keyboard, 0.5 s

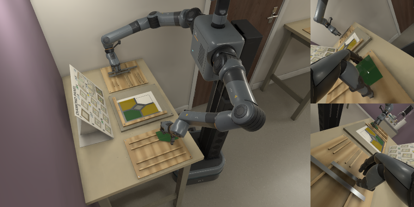R -280 1004 1270, -5 99 11, 44 12 -89, 22, tips 17 28 124, 25 66 125, 6 66 124, -13 40 66. L 73 1045 729, -10 99 -1, 38 3 -92, 95, tips 16 9 123, 29 -101 125, 6 -103 125, -13 -40 66. Base. Camera 1061, 0 73 68, 100 0 0

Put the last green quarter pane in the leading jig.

L> x15 thumb 0 -9 0 index 0 4 1 middle 0 5 0
